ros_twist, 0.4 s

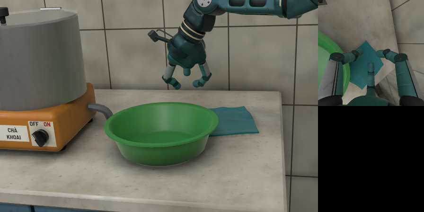R 581 -270 117, 12 -56 -82, -76 -58 29, 35, tips 0 -30 152, 21 12 151, -21 12 151. Camera 374 821 449, 24 -91 -34, -97 -23 -7

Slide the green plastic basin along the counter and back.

twist: {linear: {x: 0.000, y: 0.000, z: 0.000}, angular: {x: 0.00, y: 0.00, z: 0.00}}
gripper: {position: 0.040}
thumb: {thumb_x: 0.000, thumb_y: -0.012, thumb_z: 0.008}
index: {index_x: 0.026, index_y: 0.015, index_z: 0.009}
middle: {middle_x: -0.026, middle_y: 0.015, middle_z: 0.009}
